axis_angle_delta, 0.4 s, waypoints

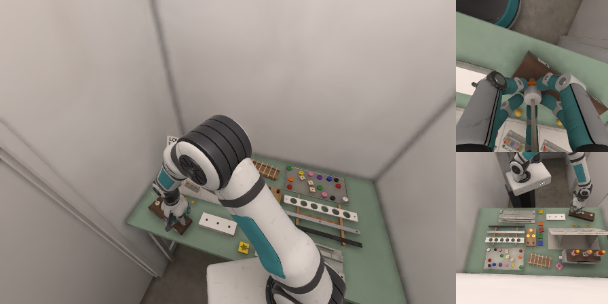R 420 340 81, 0 0 -100, 88 47 0, 31, tips 0 -24 145, 23 -7 146, 14 19 146, -14 19 146, -21 -7 146. Base. Camera 22 178 877, 69 -10 -72, -14 -99 0

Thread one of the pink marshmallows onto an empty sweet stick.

position: 0.0 0.0 0.4; gripper: 3.7; thumb: 0.0 -0.3 0.1; index: 0.3 -0.1 0.1; middle: 0.1 0.2 0.1; ring: -0.2 0.3 0.0; little: -0.4 -0.1 0.0
base: 0.0 0.0 0.0
